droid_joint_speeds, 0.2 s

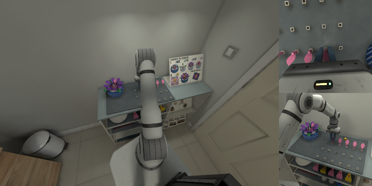R joints 26 49 81 -2 64 -9, 581 -261 70, -23 7 -97, 27 96 0, 18. Torso joints 513. Camera -8 109 724, 58 -35 -73, -51 -86 0

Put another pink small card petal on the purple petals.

[0.00, 0.02, -0.01, 0.00, -0.01, 0.00, 0.84, 0.000]
